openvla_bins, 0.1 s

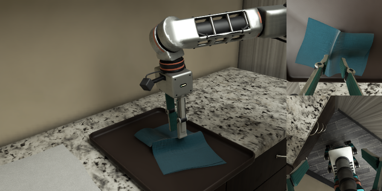R 611 -96 698, 5 92 39, 99 1 -15, 144. L 98 92 782, 13 90 42, -41 -33 85, 35. Camera 1376, -5 -92 -39

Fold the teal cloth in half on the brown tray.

128 128 128 128 128 128 255 129 132 128 128 128 128 69
